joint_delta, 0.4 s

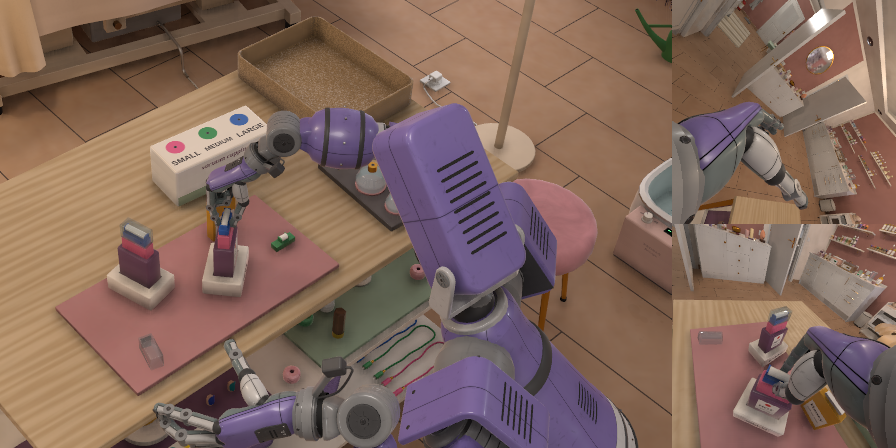R joints 80 70 -52 85 88 -54 7, 567 -380 174, -2 24 -97, 100 10 1, 6, tips 16 30 124, 16 58 125, 7 45 63, -10 43 55. L joints 67 79 22 136 71 -87 141, 417 310 588, 82 -57 -7, -53 -80 26, 96, tips 15 12 123, 21 -106 124, 4 -106 125, -13 -107 122. Torso joints 429. Base. Camera 163 1115 1697, 9 -71 -70, -98 -18 6

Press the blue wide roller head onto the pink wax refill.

R493498499498499508498494t502522492i504477490r500500500 L499499501500500499500500 B500500500
